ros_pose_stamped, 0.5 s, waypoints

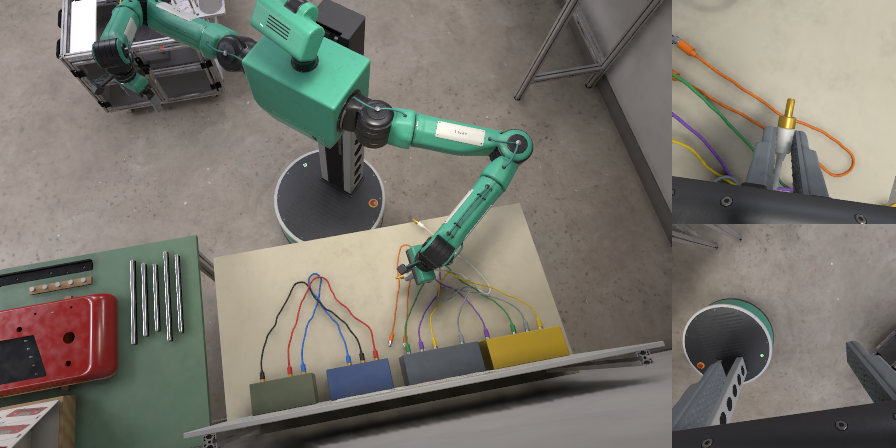R 347 -433 375, 0 0 -100, 0 -100 0, 110. L 341 548 152, 22 -20 -95, -68 -73 -1, 15. Base. Camera 729 568 1546, -28 -21 -94, -53 85 -3
right_pose: {position: {x: 0.3470, y: -0.4331, z: 0.3745}, orientation: {x: -1.000, y: -0.001, z: 0.000, w: 0.000}}
right_gripper: {position: 0.1100}
left_pose: {position: {x: 0.3405, y: 0.5480, z: 0.1521}, orientation: {x: 0.919, y: -0.364, z: 0.141, w: 0.052}}
left_gripper: {position: 0.0146}
base: {forward: 0.0000, left: 0.0000, turn_left: 0.000}

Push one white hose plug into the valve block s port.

right_pose: {position: {x: 0.3470, y: -0.4334, z: 0.3749}, orientation: {x: -1.000, y: 0.000, z: 0.000, w: 0.001}}
left_pose: {position: {x: 0.4544, y: 0.5051, z: 0.1437}, orientation: {x: 0.986, y: -0.073, z: 0.152, w: 0.009}}
left_gripper: {position: 0.0000}
base: {forward: 0.0001, left: 0.0002, turn_left: 0.000}
